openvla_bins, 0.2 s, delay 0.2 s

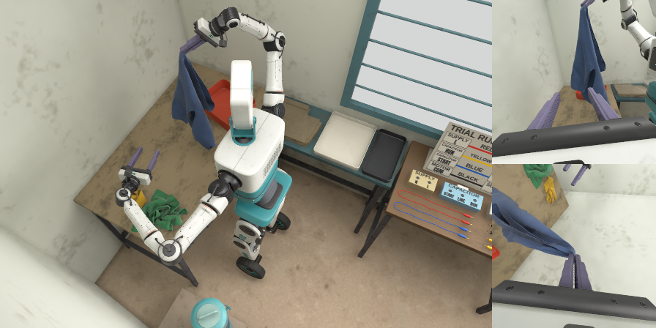R -263 -483 1574, -80 34 50, -59 -25 -77, 4. L -434 -55 1658, 23 -73 64, 97 18 -15, 70. Base. Camera 2596, -4 -52 -85

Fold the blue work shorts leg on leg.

128 128 128 128 128 128 0 128 128 128 128 128 128 140 128 128 128
